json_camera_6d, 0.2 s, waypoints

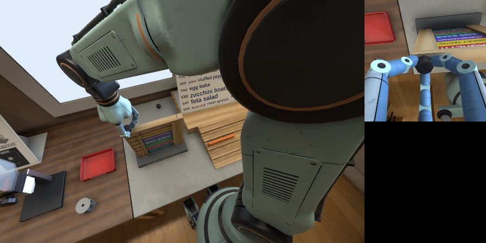R -198 24 495, 0 57 82, 97 21 -14, 23, tips 0 -21 146, 17 9 145, -16 9 145. Base. Camera 692, 0 -57 -82
{"arm": {"position": [-0.198, 0.024, 0.495], "rotation": [0.254, -0.796, 0.550, 0.967, 0.210, -0.143], "gripper": 0.023, "thumb": [0.000, -0.021, 0.146], "index": [0.017, 0.009, 0.145], "middle": [-0.016, 0.009, 0.145]}, "base": [0.000, 0.000, 0.000]}

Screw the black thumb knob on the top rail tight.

{"arm": {"position": [-0.198, 0.025, 0.495], "rotation": [0.254, -0.796, 0.550, 0.967, 0.210, -0.144], "gripper": 0.032, "thumb": [0.000, -0.025, 0.146], "index": [0.020, 0.010, 0.145], "middle": [-0.020, 0.010, 0.146]}, "base": [-0.001, 0.000, 0.000]}
